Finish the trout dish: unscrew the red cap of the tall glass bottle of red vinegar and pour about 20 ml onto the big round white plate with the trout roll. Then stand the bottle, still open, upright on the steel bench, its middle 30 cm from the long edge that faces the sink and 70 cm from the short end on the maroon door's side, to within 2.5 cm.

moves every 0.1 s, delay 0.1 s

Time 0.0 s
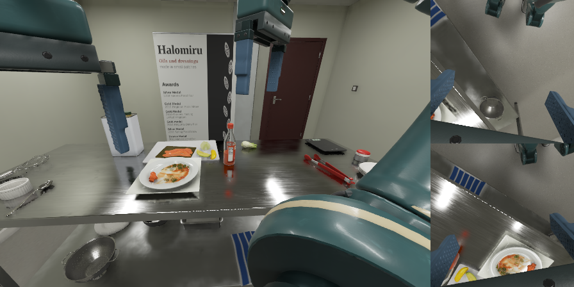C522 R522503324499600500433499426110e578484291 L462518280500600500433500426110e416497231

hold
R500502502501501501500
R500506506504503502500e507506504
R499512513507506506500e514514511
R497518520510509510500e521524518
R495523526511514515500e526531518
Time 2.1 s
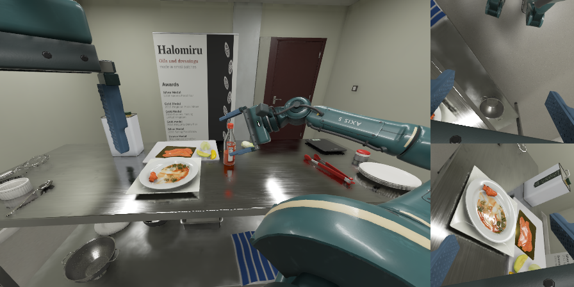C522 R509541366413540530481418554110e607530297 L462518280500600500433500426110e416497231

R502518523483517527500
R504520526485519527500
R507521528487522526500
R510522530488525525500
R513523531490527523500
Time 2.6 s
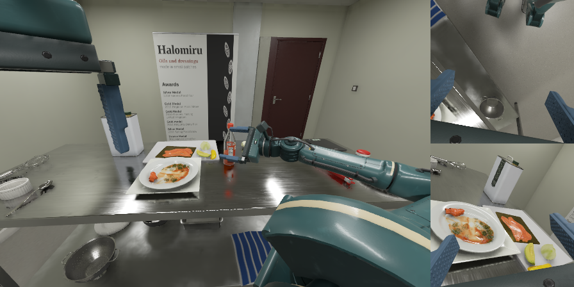C522 R512551381416506555542443571110e609545296 L462518280500600500433500426110e416497231

R516525532491529520500
R518526533491530518500
R519528534490531517500
R518529535490529515500e483518528
R516530536489526513500e482501536
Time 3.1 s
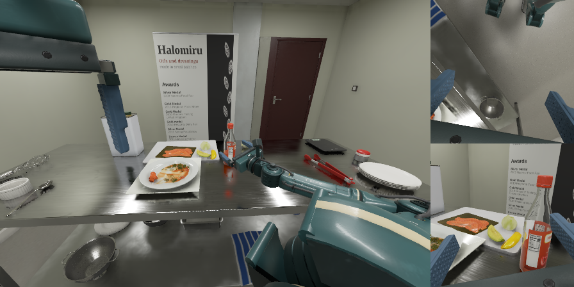C522 R520566398457496590589479541110e604565302 L462518280500600500433500426110e416497231

R512527534490520510500e483482539
R508524529491514508500e484472536
R505518522493509506500e487477526
R502512514495504504500e491484516
R500507508497501502500e495492508
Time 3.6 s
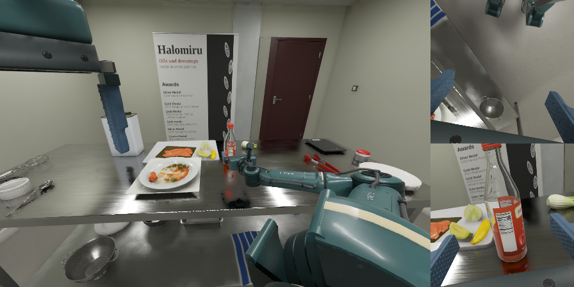C522 R525579414485507599599499515110e596559320 L462518280500600500433500426110e416497231

hold
hold
hold
R499502505
R498505511
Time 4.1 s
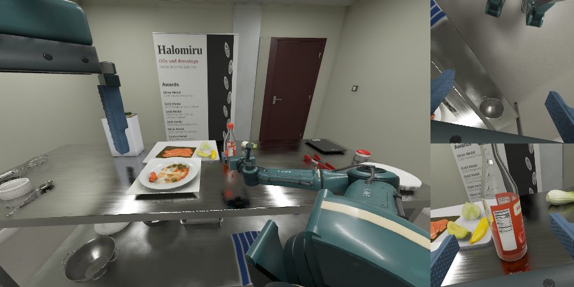C522 R525580415485509598599500515110e594557322 L462518280500600500433500426110e416497231

R496509520e487484518
R495512528500500500495e479479525
R493514533
R494511534499500500489
R495509532e474493519
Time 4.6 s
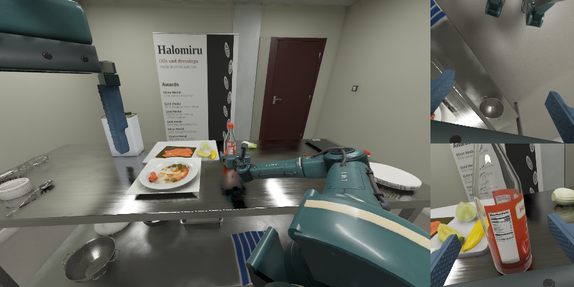C522 R523586429485508599599500515101e585549332 L462518280500600500433500426110e416497231

R495506530500500500489e478499516 Le500502500
R495504525500500500500e481501512
R497504519e486502508
R498500513e491502505
R500500509
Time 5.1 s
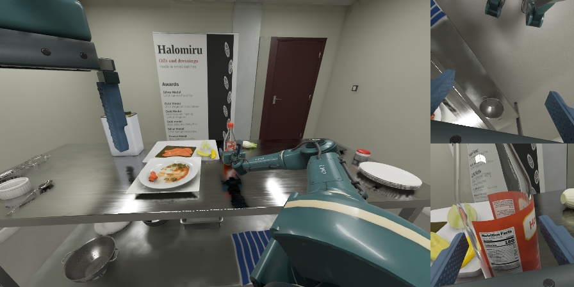C522 R521587443485508599599500515086e574547340 L462517280500600500433500426110e417497231

hold
R500500501
hold
R500500500500500500460
R500500500500500500460
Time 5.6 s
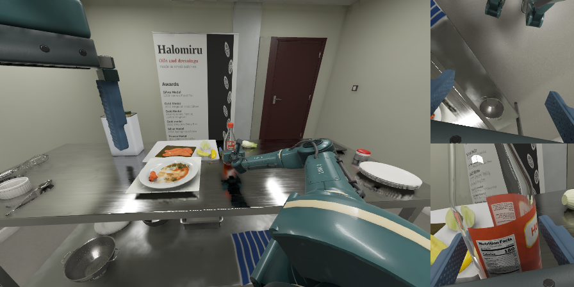C522 R521587445485509599599500515084e572547341 L462517280500600500433500426110e417497231

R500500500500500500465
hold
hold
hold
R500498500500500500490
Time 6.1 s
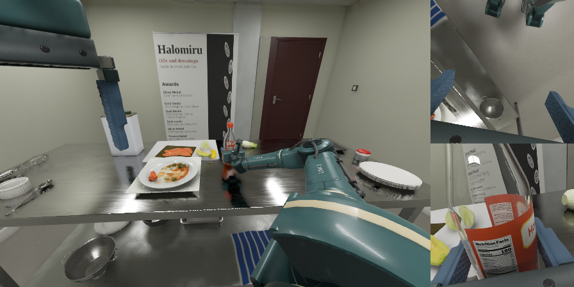C522 R521587445485509599599500515065e572547341 L462517280500600500433500426110e417497231

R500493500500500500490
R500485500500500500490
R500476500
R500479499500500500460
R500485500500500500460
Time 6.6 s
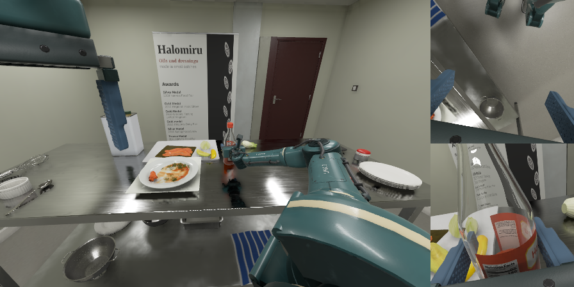C522 R521580445485509599599500515067e574546340 L462517280500600500433500426110e417497231

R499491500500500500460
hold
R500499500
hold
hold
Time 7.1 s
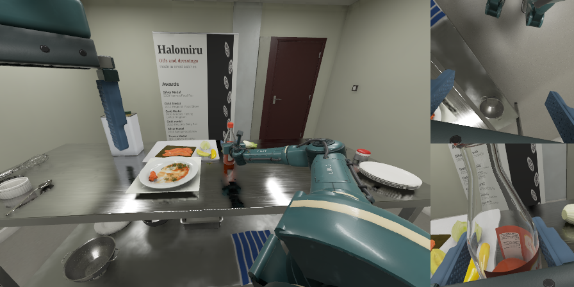C522 R521577445485509599599500515070e576546339 L462517280500600500433500426110e417497231

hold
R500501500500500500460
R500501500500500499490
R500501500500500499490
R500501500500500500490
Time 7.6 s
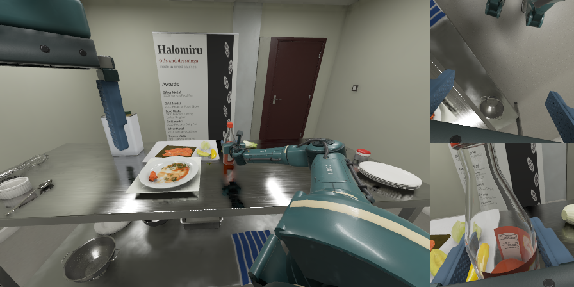C522 R521577445485509599599500515065e576546339 L462517280500600500433500426110e417497231

hold
hold
R500501500500500499515
hold
hold
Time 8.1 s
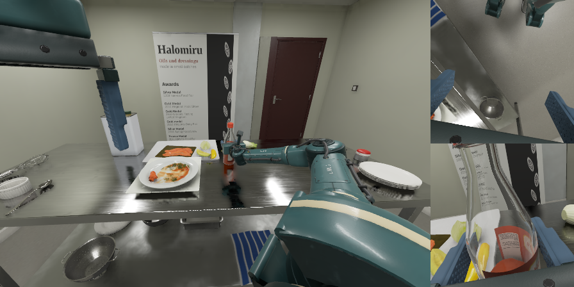C522 R521577445485509599599500515072e576546339 L462517280500600500433500426110e417497231

hold
R500502500
R500506500
R500513500
R499520500
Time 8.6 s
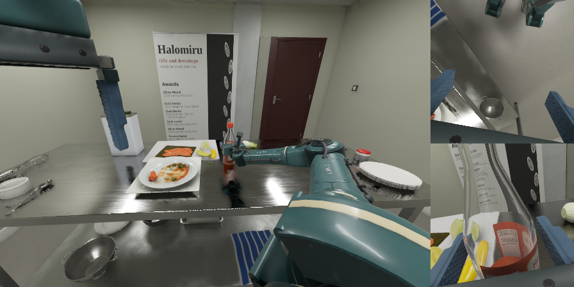C522 R521578445485509599599500515080e576546339 L462517280500600500433500426110e417497231

R499520500
R500516500
R500509500
hold
hold
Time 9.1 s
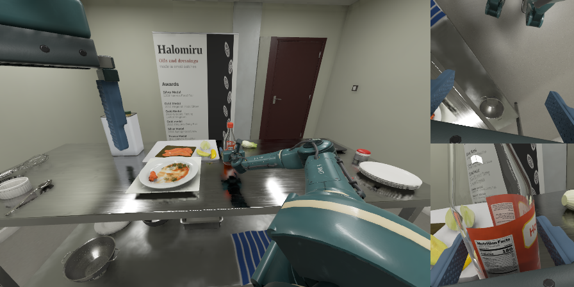C522 R521587445485508599599499515080e572547341 L462517280500600500433500426110e417497231

R500500500499500501460
hold
R500500500500500500500
hold
R500500500
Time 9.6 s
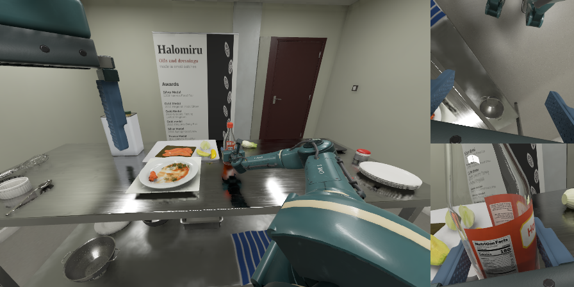C522 R521587445485509598599500515065e572547341 L462517280500600500433500426110e417497231

hold
R500499500500500500490
R500495500500500500490
R500490500500500499490
R500480500501500500500
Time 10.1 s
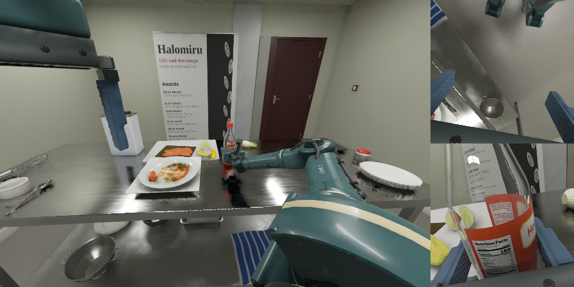C522 R521586444485510598599500515065e573547340 L462517280500600500433500426110e417497231

R500475500
R500478500
R500485500
R500492499
R500496499
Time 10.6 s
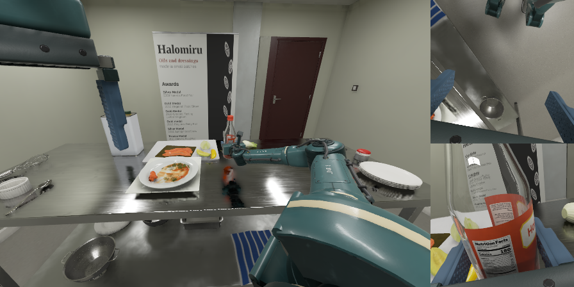C522 R521577445485509598599500515065e576546339 L462517280500600500433500426110e417497231

hold
hold
R496496495500499500500 L499500500500501500500e499495498
R492493488500496500500 L498501502500502500493e499494497
R486489479501493500500 L496501503500504500500e500496497
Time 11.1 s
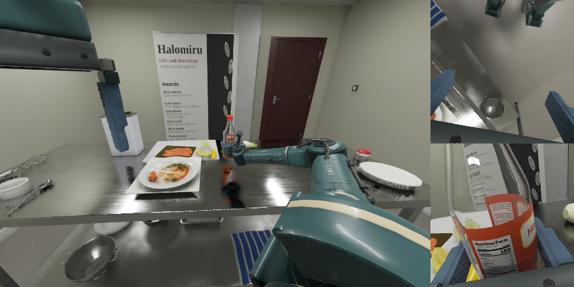C522 R519577443483509598599500517065e576547338 L461518280500600500433500426110e417497230

R480487471501491500500 L494502505500506500490e500499498
R474485464500488500500 L493502507500507500500e500499499
R472486459500486500500 L492502508501507500494e500499500
R471489457500486500500 L492502508501507500500
R469494457500486500500 L492502508500508500494e501500500
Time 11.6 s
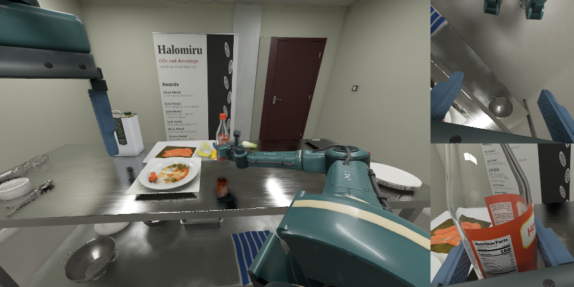C522 R507571425464509593593500537065e585548332 L458520284500600500424500435091e417496230

R468497456500485500500 L492503508500508500500e502498499
R469498455500485500500 L493502508500508500493e502499500
R470499454500485500500 L493502508500508500500e502499501
R469500454500485500500 L492502508501508500494e501499501
R470499455500485500500 L492502508501507500500e501499501
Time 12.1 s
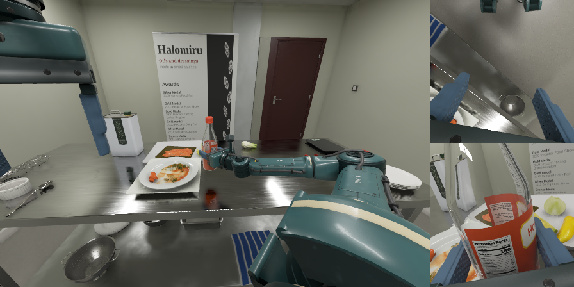C522 R490570401440509579580500560065e590549328 L454521288500600499415500447073e417496230

R469499453500485500500 L492502508500507500494e502499501
R470499453500485500500 L492502508500508500500e503499502
R470500454500485500500 L493502508500508500500e502500502
R470500455500485500500 L492502509501508500500e502500502
R469499454500485500500 L492503509501508500500e503500502
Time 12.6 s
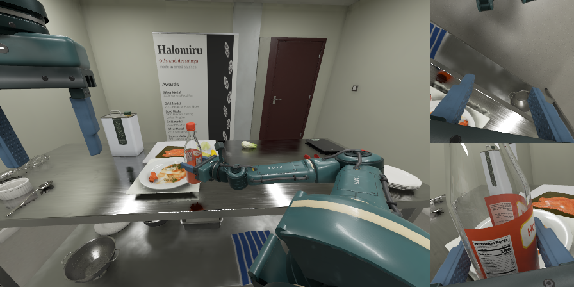C522 R475570379422509562562500578065e589549328 L450522292500600499409500459066e418496231

R468499455500485500500 L492503508500507500500e503500502
R468499456500485500500 L493502508500507501500e503499503
R468499455500484500500 L492502508500508501500e503499503
R468499455500484500500 L492503508500508500500e503500503
R469499455500485500500 L492502508501508500500
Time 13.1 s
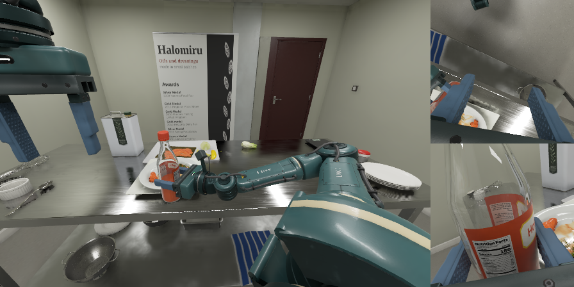C522 R456570352407509534535500594065e581547335 L445524298500600499403500474066e420496232

R471499454500485500500 L492502509501508500500
R473499453500485501500 L492502509500508500500
R475499452499485501500 L493502509500508500500
R476499452499486500500 L493502508500508500500
R477499451500486500500 L492502508500507500500
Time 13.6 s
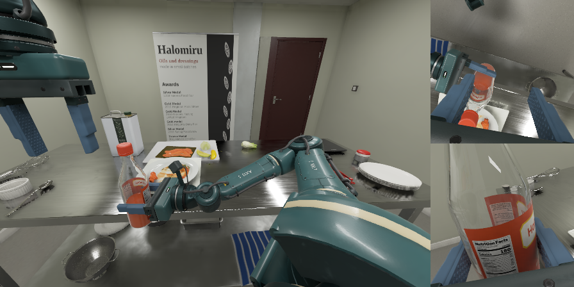C522 R440570327401509507507500600065e565545344 L441525303500600500401500489066e421498235

R479498455501487500500 L493502508500507500500
R482499461500489500500e467496508 L494502507501506501500
R487498473500492500500e476496505 L496501505501505501500
R492499483500495500500e484499502 L497501503
R497499492e493499501 L499500501500501500500
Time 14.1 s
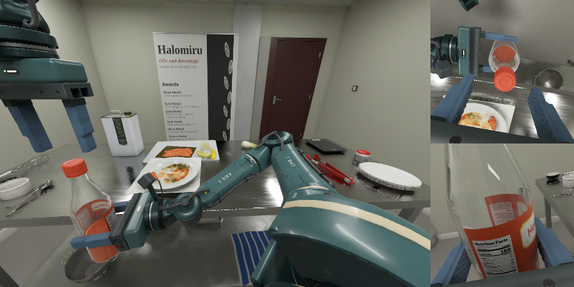C522 R431570307401509488488500599065e547544350 L438526306500600500400500500066e423500238

Re500499501 L500500500
hold
hold
L499503499
L498506497500501500489
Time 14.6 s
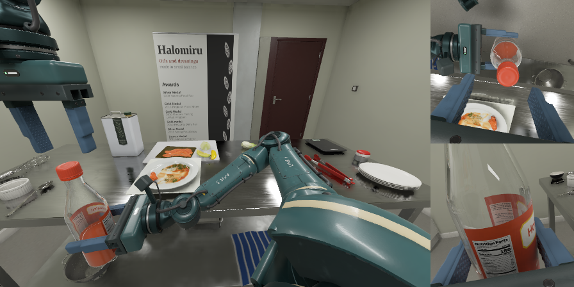C522 R430571305401509486486500599065e546544350 L437527306500600500400500501066e422500238

L496510496
L496513496500501500481
L497514497
L499513498
L500510499
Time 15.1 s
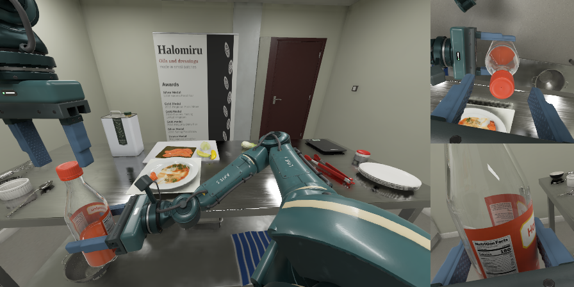C522 R430571305401509487487500599065e546544350 L436533305500600500400500502061e417502236

L500507500
hold
hold
L500500500500500500460
L500500500500500500460
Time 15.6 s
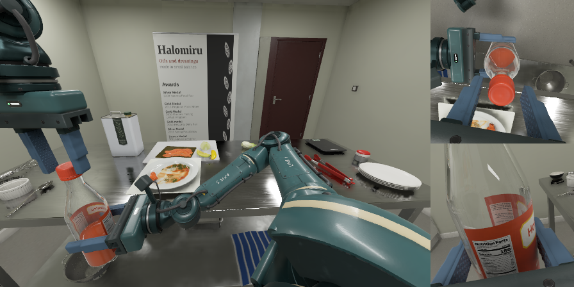C522 R430571305401509487487500599065e546544350 L436535305500600500400500502042e416503236

L500500500500500500462
hold
hold
hold
L500500499500486500500
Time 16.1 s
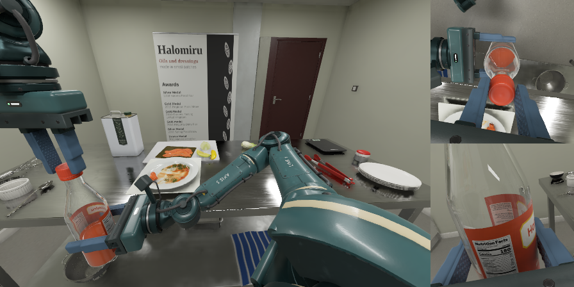C522 R430571305401509487487500599065e546544350 L436535305500600500400500502031e416503236

L500500499500471500500
L500499500500459500500e505492496
L500499500500451500500
R501498500500501501500 L500499500500448500500
L500500500500448500500
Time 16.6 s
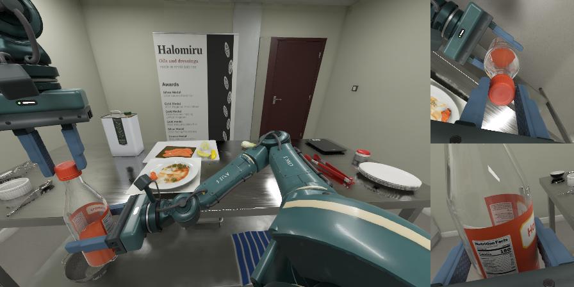C522 R430570305401510486486500599065e545543350 L436535305500600500419500441031e417501235

L500500500500448499500e506491496
L500500500500448500500
L500500499500448500500
L500500499500449500500
L499500499500449500500
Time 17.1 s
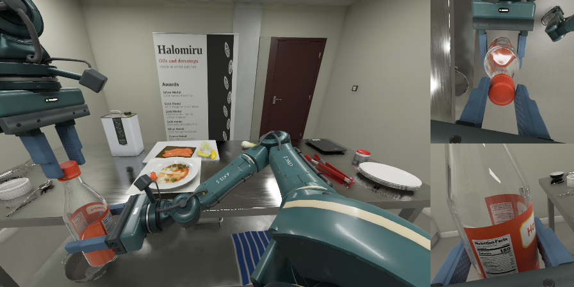C522 R430570305401509486486499599065e545543350 L436535305500600500504500400031e420496233

L500500500500448500500e509490496
L500501500500449500500
L500500499500449500500
L500501499500448500500
L500501499500448500500e512490496
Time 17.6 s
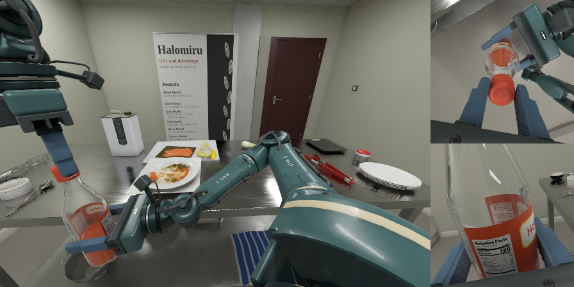C522 R430570305401509486486498599065e545543350 L436535305501600500585499447031e424492231

L500501500500448500500
L500500500500449500500
L500501499499449500500
L501501499499449500500
L501501500500449500500
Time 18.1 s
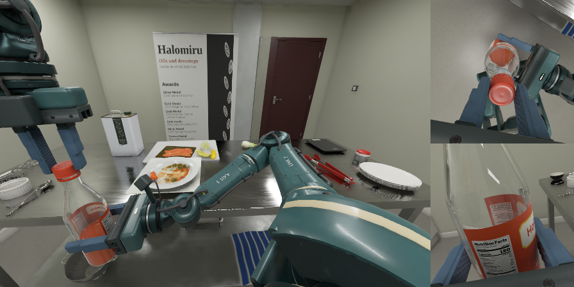C522 R430570305401509486486499599065e546544350 L435535305501600500592499540031e430488230

L501501500500449500500
L500501499499449500500e504498500
L501501499499448500500
L500501500500448500500e500500500
L501501500500448500500e497502501
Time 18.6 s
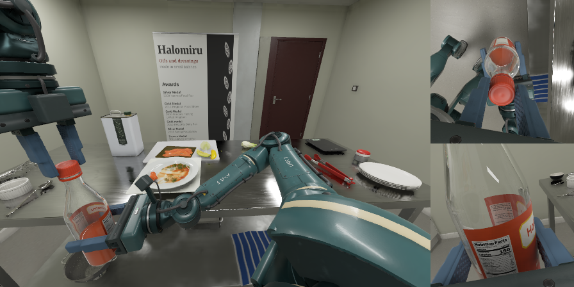C522 R430570305401508486486500599065e546544350 L435535305500600500519500598031e434485229

L500502500499448500500
L501502500499451499500e499500501
L502501500500459499500
L500502500500470500525
L500502500500484500500
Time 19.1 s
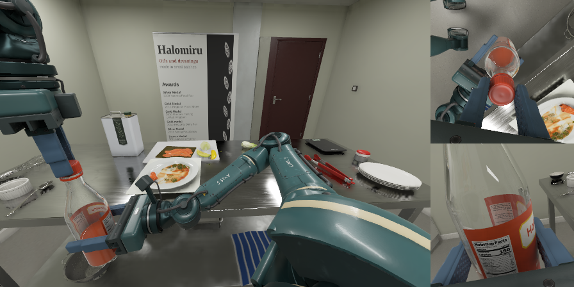C522 R430570306401509487487501599065e546544350 L435535305500600500437500578031e434485229

L501500500
hold
hold
hold
L500500500500502501500
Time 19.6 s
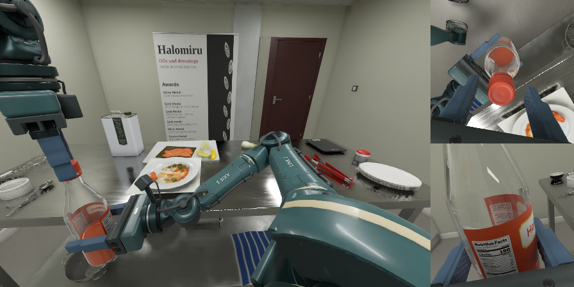C522 R430570305401509487487500599065e546544350 L436535305500600500431500572056e434485229

L500499499498512503500
L499498499496523506500
L499499500495531508500
L499500500495536510500
L498499500497541513500
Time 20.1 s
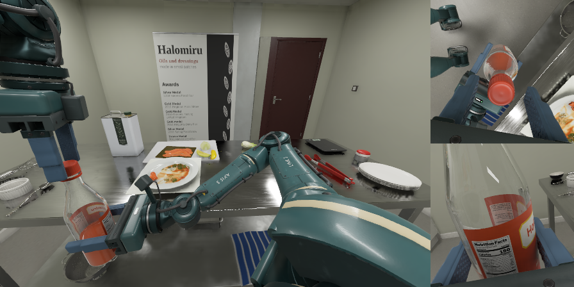C522 R430570305401509487487500599065e546544350 L435535305490599496462500592056e436486231

L497499500499545514500
L498498501501547514500
L498498502503548514500
L500498502506547513500
L501498502508545512500
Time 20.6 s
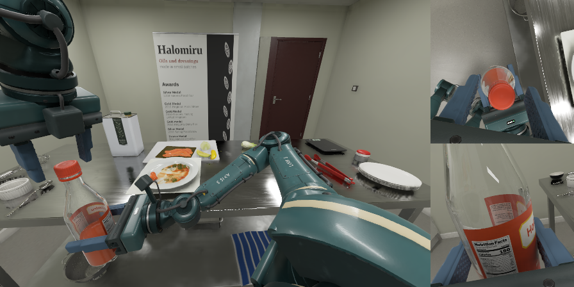C522 R430570305401509487486500599065e546544350 L434534306469593517547500588056e433482225

L502498501509542510500
L502499501509539507492e470504471
L502499500508534505500
L502499500507527503460
L501500500504515501460
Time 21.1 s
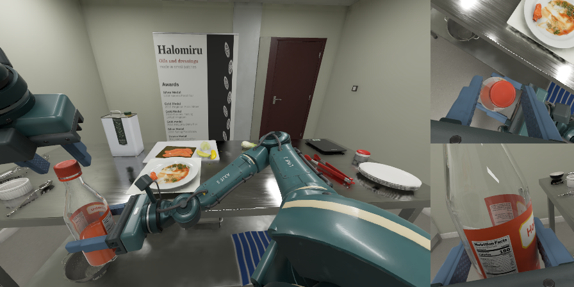C522 R430570305401509487486500599065e546544350 L435533306481583552594500534043e419483209

L500500500502505500461
hold
hold
L500498500
L500496500
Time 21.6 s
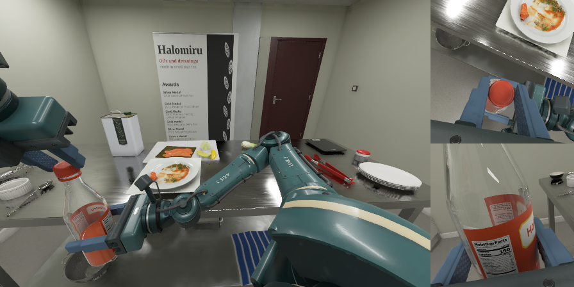C522 R430570305401509487487500599065e546544350 L435533306486582556597500526030e414485206

L500494500
L500494499
L500496499
hold
hold
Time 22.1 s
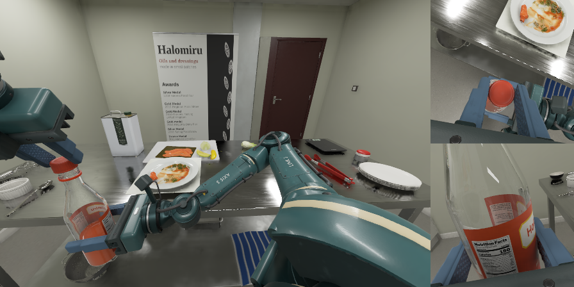C522 R430570305401509487487500599065e546544350 L435531306486582556597500526030e414485206

hold
L501495500
R500499501 L500490501
R502499505501501500500 L497487506500501500500
R504499511502503500500 L493486514500502500500
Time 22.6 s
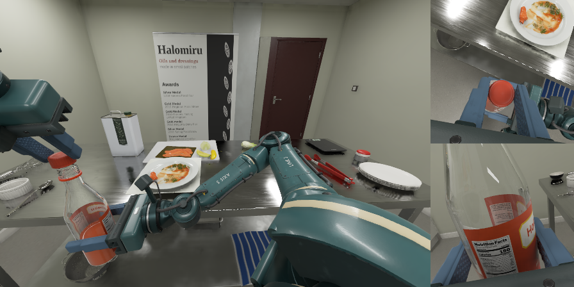C522 R430570306401509487487500599065e546544350 L435528307485582556597500526030e414485206

R507499521504505499500 L489491524500504500500
R509500530507507498500 L486498532500505501500
R511499537508509498500 L487512534500505501500
R513499540509510498500 L490524531501505500500
R514498542509511498500 L495535529501505500500
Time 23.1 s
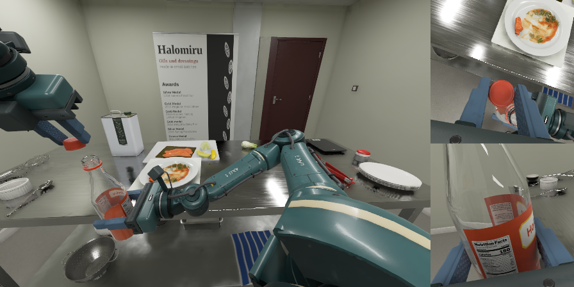C522 R435570321401512500499489599065e554542348 L429529321490582556598500518030e414490217

R514499542509511498500 L499543526501505500500e498518522
R514499543509511498500 L501547525500505500500
R514498543509511498500 L501548525500506500500
R514498542509510498500 L501546525501505501500
R514498543509511498500 L501548526501505500500
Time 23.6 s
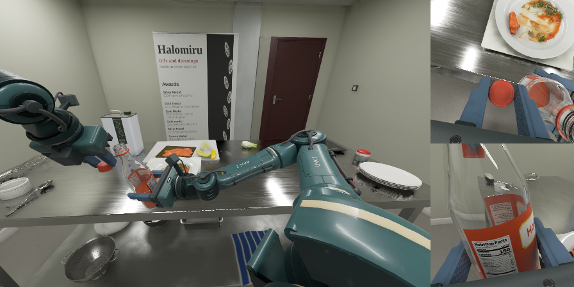C522 R442570341403515520516474595065e566541344 L428550334495582557600500509030e412501230

R514497542509511499500 L501546526501505500500
R514497541509511499500 L501547526500506501500
R515498542509510498500 L501546526500506501500
R515498542509510498500 L501546526501505500500
R515497542510511498500 L501545525501505500500
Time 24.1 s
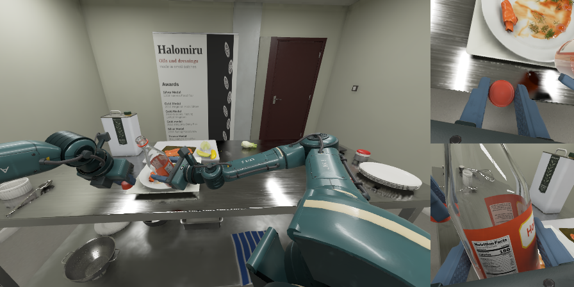C522 R451569367411512543534456583065e572542341 L429578350502582557600500497030e413519244

R515498541510511498500 L500543522501504500500
R515498540509510497500 L500540515501503500500
R515499540509510496500 L500536509
R514501539509510494500 L500527504
R514503539509510493500 L499521501
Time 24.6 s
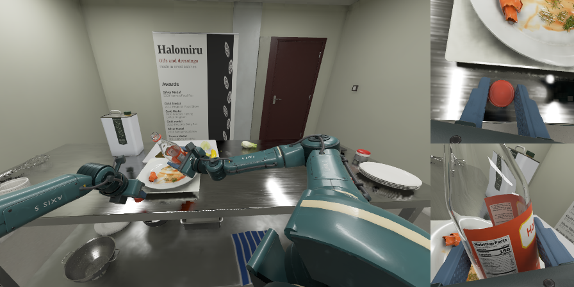C522 R459569390422508562545440566065e572543341 L430601359505582557600500491030e419538254

R514504537509509492500 L500513499
R514504536509509492500 L500507499
R515504537509509491500 L500503499
R515504537509509491500
R514504537509510491500
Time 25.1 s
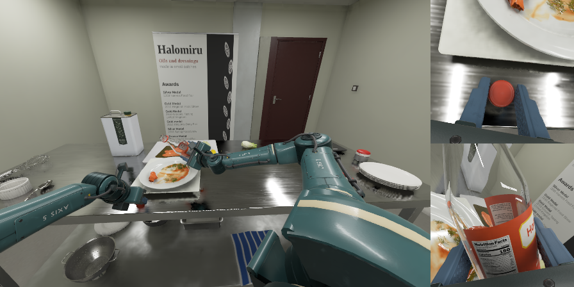C522 R467572411435508576544423546065e569542343 L430606359505582558600500491030e419543254

R514504536509510491500
R513504533509508492500
R512503529508507493500
R508501520505505496500
R505500512503503497500
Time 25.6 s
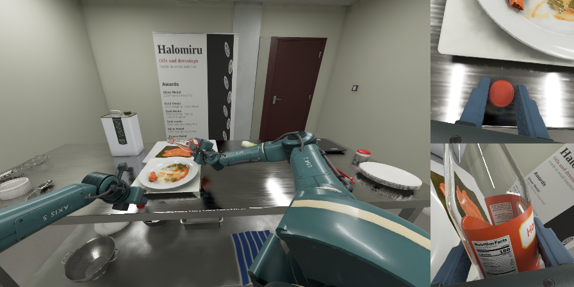C522 R474575429449505586537411527065e562542346 L430606359505582557600500491030e419543254

R503499506
hold
hold
hold
hold
